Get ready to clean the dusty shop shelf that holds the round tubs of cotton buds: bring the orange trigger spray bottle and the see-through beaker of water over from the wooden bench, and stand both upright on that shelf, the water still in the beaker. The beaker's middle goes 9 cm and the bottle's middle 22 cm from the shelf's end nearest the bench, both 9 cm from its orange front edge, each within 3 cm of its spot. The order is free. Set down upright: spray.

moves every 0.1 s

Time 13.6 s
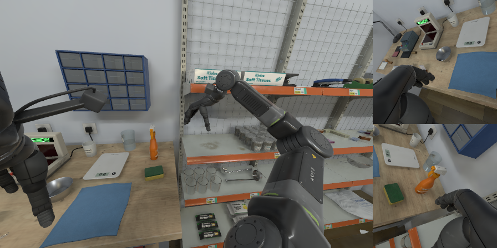C521 R513549379500600499419501559096t515488623i521606624m504606625r487607622l472604602e587543330 L438550290500600500581500441096t515512623i521394624m504394625r487393622l472396602e407512214

R499499499 L499499499
R498502499e498507503 L499503499e499505504
R498510500e495519506 L498510500e496516507
R498519500e494529508 L498520501e494527510
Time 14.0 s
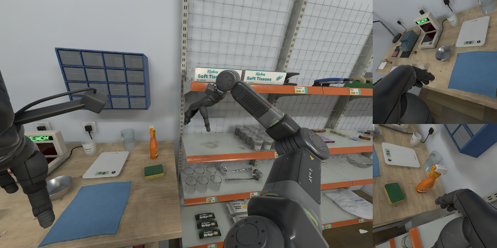C521 R514550379500600499419501559096t515488623i521606624m504606625r487607622l472604602e587544331 L439550289500600500581500441096t515512623i521394624m504394625r487393622l472396602e407512215

R498524501500500499500e495531505 L498525501e493531510
R498523500e497528503 L499523500500500499500e494530510
R500519498e497526502 L499519498e495527509
R501509497e498518501 L501510497500500500500e498517507
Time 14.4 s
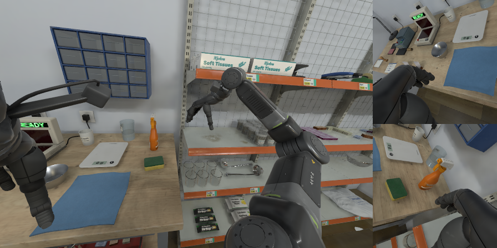C522 R518549376501600499419501559096t515488623i521606624m504606625r487607622l472604602e590547329 L443550287501600500581499441096t515512623i521394624m504394625r487393622l472396602e408516215

Re499508500 L501502497500500501500e501506505
R501497498
R500498499500500500500
hold
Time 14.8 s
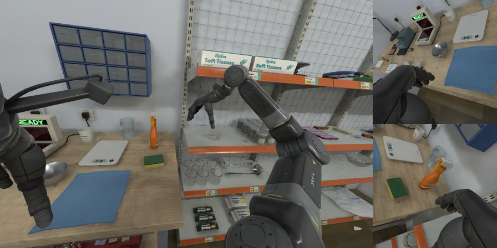C523 R519547375501600499419501559096t515488623i521606624m504606625r487607622l472604602e590547329 L444548286500600500581500441096t515512623i521394624m504394625r487393622l472396602e409515215

hold
R496502501500503503500
R494505502500507506500
R491508502501512509500
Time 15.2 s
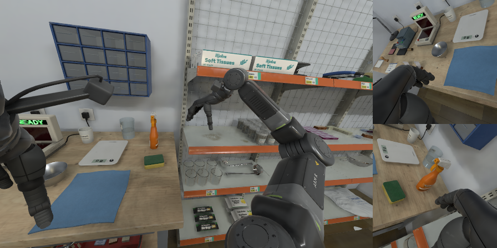C523 R517549376495600499424497565096t515488623i521606624m504606625r487607622l472604602e592547328 L444548286500600500581500441096t515512623i521394624m504394625r487393622l472396602e409515215

R488510503501514511500
R487511504501515512500
R487512505500516513500
R486512505500516513500
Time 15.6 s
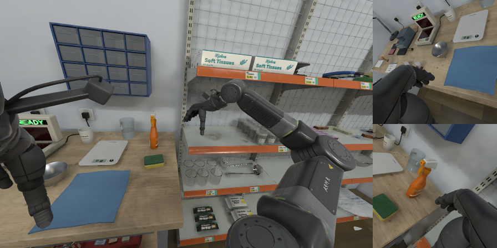C523 R512554378478597503442484580096t515488623i521606624m504606625r487607622l472604602e597546322 L444548286500600500581500441096t515512623i521394624m504394625r487393622l472396602e409515215

R486511505501516512500
R486510504501516512500
R486511504501516512500
R486512504501515512500
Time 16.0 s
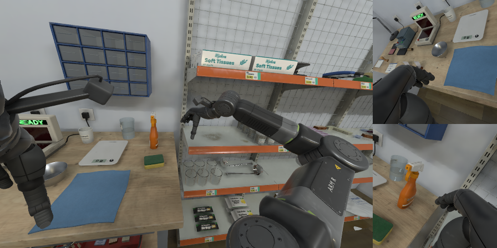C523 R506558381464593509462476589096t515488623i521606624m504606625r487607622l472604602e599544318 L444548286500600500581500441096t515512623i521394624m504394625r487393622l472396602e409515215

R486512504501515513500
R486512504501516513500
R486512504500516513500
R486512504500516512500
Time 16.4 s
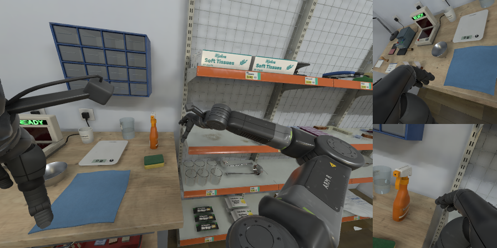C523 R500564383450584521491471595096t515488623i521606624m504606625r487607622l472604602e598545319 L444548286500600500581500441096t515512623i521394624m504394625r487393622l472396602e409515216

R486513504500516512500
R485512503501516512500
R485511502501516512500
R485511502501516513500
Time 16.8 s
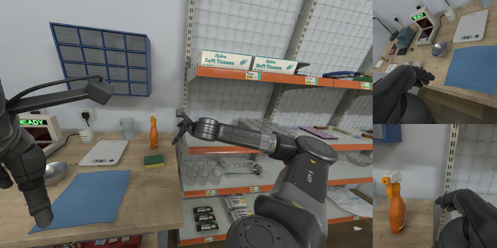C523 R494569385443574534518470594096t515488623i521606624m504606625r487607622l472604602e594549326 L444548286500600500581500441096t515512623i521394624m504394625r487393622l472396602e409515215

R485512503501516513500
R484512503500516512500
R485512503500516512500
R485512503500516512500
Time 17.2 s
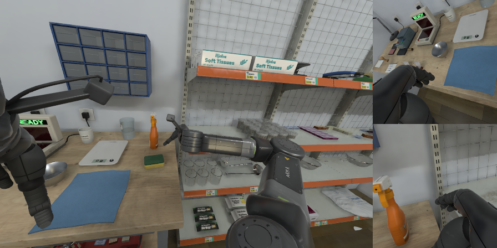C523 R488574387439563548544476587096t515488623i521606624m504606625r487607622l472604602e584556336 L444548286500600500581500441096t515512623i521394624m504394625r487393622l472396602e409515215

R484512503501515512500
R484512503501515512500
R485512503501516512500
R484512503501516512500
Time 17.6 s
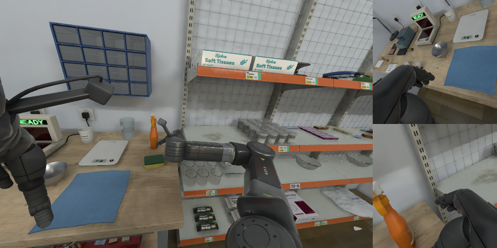C523 R482578389441553561563483576096t515488623i521606624m504606625r487607622l472604602e571566344 L444548286500600500581500441096t515512623i521394624m504394625r487393622l472396602e409515215

R484513504500516512500
R484513504500516512500e463522510
R485511503501516512500e464519508
R488508502501512510500
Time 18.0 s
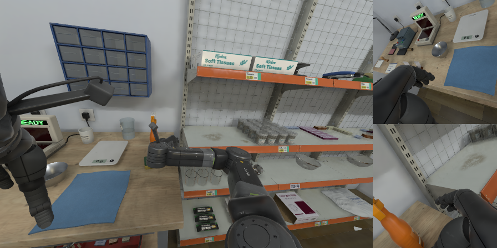C523 R475585392449542575582497557096t515488623i521606624m504606625r487607622l472604602e555576349 L444549286500600500581500441096t515512623i521394624m504394625r487393622l472396602e409515215

R491506501500508506500
R496502500500505503500
hold
hold
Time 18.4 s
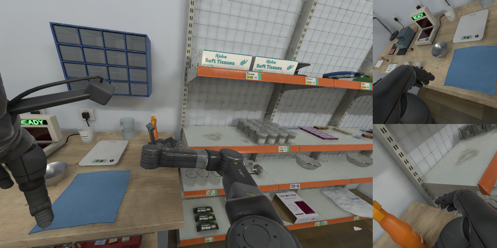C523 R474586392452540578585501552096t515488623i521606624m504606625r487607622l472604602e549579349 L444549286500600500581500441096t515512623i521394624m504394625r487393622l472396602e409515215

hold
hold
R500498498
R500497497
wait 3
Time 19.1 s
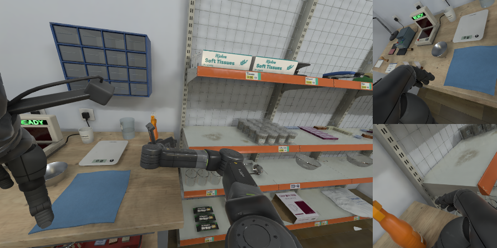C523 R474585392452540578585501552096t515488623i521606624m504606625r487607622l472604602e549579349 L444549286500600500581500441096t515512623i521394624m504394625r487393622l472396602e409515215

R493503508t500504501i500495501m500495500r500495500l500497502
R487508519501499500500t500510501i500490501m500490500r500490500l500493504
R483512527t500507502i500497501m500498500r500494500l500496502
R482512530t500503500i500499500m500499500r500499500l500499500
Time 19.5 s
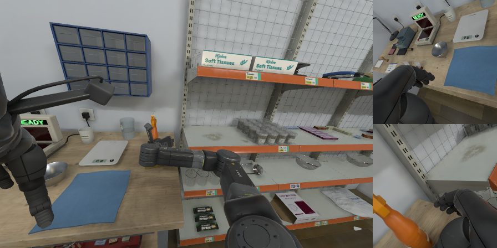C523 R469589399451540578585500553088t515496625i521598626m504599625r488599622l472599605e546581350 L444549286500600500581500441096t515512623i521394624m504394625r487393622l472396602e409515216

R483510529t500502500i500498500m500497500r500498500l500498501
R485506526t500511501i500493501e485501501
R487504523t500501500i500499500m500499500r500498500
R488503520t500502500i500499500m500499500r500499500
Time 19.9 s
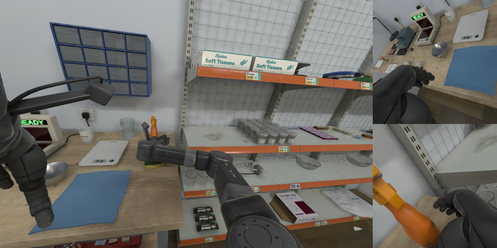C523 R463593410451540578585500553080t515502625i521595626m504597625r488597622l472597606e539582350 L444549286500600500581500441096t515512623i521394624m504394625r487393622l472396602e409515215

R489503516t500510500i500495500m500497500
R490501514t500499500i500501500m500499500
R494500507t500507500i500497500m500497500
Rt500492499i500503499m500501500
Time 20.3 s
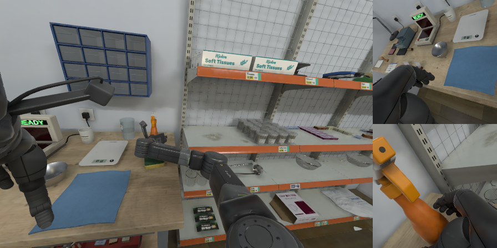C523 R459594416451540578585500553076t515504625i521594626m504596625r488597622l472597606e534584350 L444549286500600500581500441096t515512623i521394624m504394625r487393622l472396602e409515215

hold
Rt500497499i500501499m500497500r500497500l500498501
Rt500503500i500495500m500495500r500495500l500496502
Rt500504500r500495500
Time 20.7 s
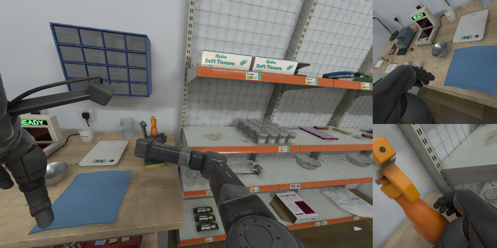C523 R459594416451540578585500553077t515501624i521594625m504593625r488594622l472595607e534584350 L444549286500600500581500441096t515512623i521394624m504394625r487393622l472396602e409515215

Rt500504500i500494500m500495500r500495500l501496502
Rt500504500i500495500m500495500r500495500l501496501
Rt500504500i500495500m500495500r500495500l501496501
Rt500504500i500494500m500495500r500495500l500496500
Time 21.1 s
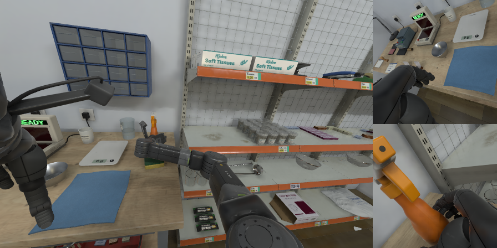C523 R459594416451540578585500553066t515506625i521587625m504587625r488588622l473587610e534584350 L444549286500600500581500441096t515512623i521394624m504394625r487393622l472396602e409515215

Rt500504500i500495500m500495500r500495500l499499499
Rt500504500i500495500m500495500r500495500l499501499
Rt500504500i500500501m500495500r500495500
Rt500504500i500501500m500495500r500495500l499503498
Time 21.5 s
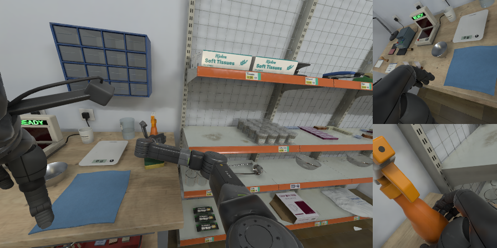C523 R459594416451540578585500553057t515511625i521583626m504581625r488582622l474583611e534584350 L444549286500600500581500441096t515512623i521394624m504394625r487393622l472396602e409515215

Rt500504500i500501500m500495500r500495500l499503498
Rt500504500i500501500m500500499r500495500l499508498
Rt500504500i500501500m500501500r500495500
Ri500498500m500498500r500499500
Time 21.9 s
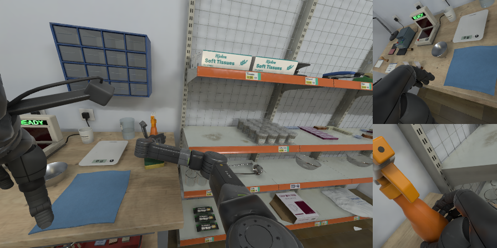C523 R459594416451540578585500553054t515514625i521584626m504581625r488577622l473586610e534584350 L444549286500600500581500441096t515512623i521394624m504394625r487393622l472396602e409515215

Rt501514498i500491499m500493499r500498500l500502499
Rt502525495i500486499m500491499r500496499
Rt502528493i500486498m500491498l500499500
Rt502529493i499485498m500489498r500495499l500498501
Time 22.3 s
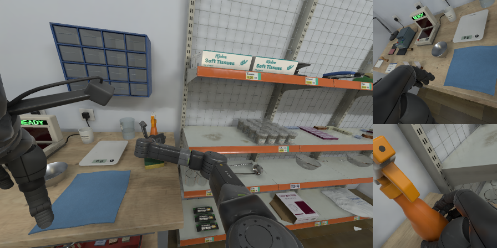C523 R459594416451540578585500553049t516517624i521582625m504580625r488576622l473590609e534584350 L444549286500600500581500441096t515512623i521394624m504394625r487393622l472396602e409515215

Ri499485498l500497501
Rm500488498
Rl500501500
Rl500501500
hold
R500498499
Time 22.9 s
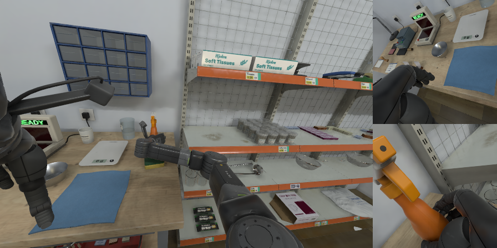C523 R459594416451540578585500553049t515517624i521581625m504579626r487576621l472588609e534584350 L444549286500600500581500441096t515512623i521394624m504394625r487393622l472396602e409515215

R500492499l500501500
R500485499
R501473499
R502466498e500487503
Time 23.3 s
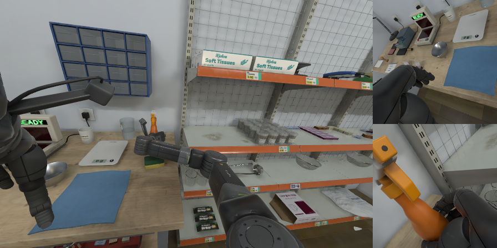C523 R459590416451540577585500553048t515517624i520581625m503579626r487575621l473588610e534582350 L444549286500600500581500441096t515512623i521394624m504394625r487393622l472396602e409515215

R502464497e499485504
R501471497
R500483498
R500492499
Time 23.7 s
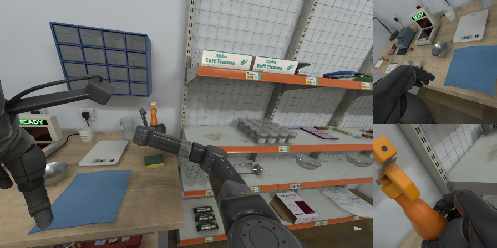C523 R459579416451540578585500553048t515517624i520581625m503579626r487575621l473588610e534578351 L444548286500600500581500441096t515512623i521394624m504394625r487393622l472396602e409515215

hold
hold
hold
hold
R512494498
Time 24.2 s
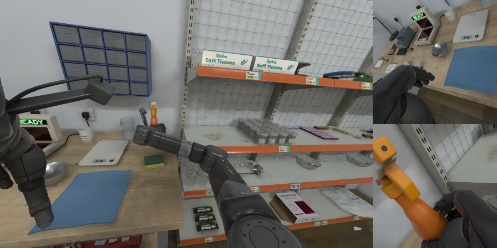C523 R459579416451540578585500553048t515517624i520581625m503579626r487575621l473588610e534578351 L444549286500600500581500441096t515512623i521394624m504394625r487393622l472396602e409515215

R525490499
R541485499
R550483498
R555484499
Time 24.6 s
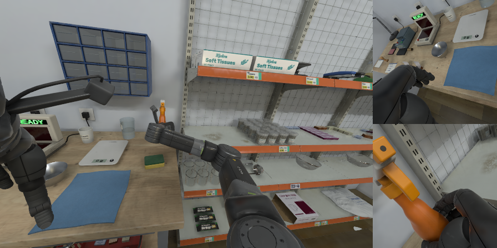C523 R471575416451540578585500553048t515517624i520581625m503579626r487575621l473588610e549575350 L444549286500600500581500441096t515512623i521394624m504394625r487393622l472396602e410515215

R555486500500501500500
R555487500
R556488500
R557490500 L500499498
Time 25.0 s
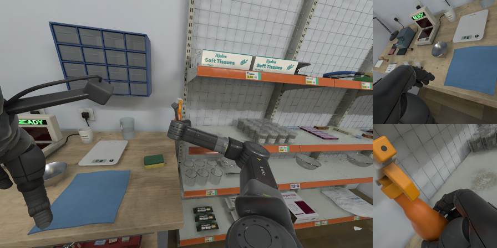C523 R494571417452540578585500553048t515517624i520581625m503579626r487575621l473588610e570566344 L444549286500600500581500441096t515512623i521394624m504394625r487393622l472396602e409515215

R558491501
R557493500500501500500
R559494499e542468463
R558495499500501500500
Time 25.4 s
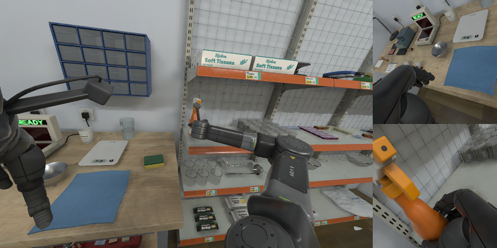C523 R520569418452540578585500552048t515517624i520581625m503579626r487575621l473588610e589552331 L444549286500600500581500441096t515512623i521394624m504394625r487393622l472396602e409515215

R558495500
R558497501500501500500
R558498501e524490464
R556501501500502500500e522503468
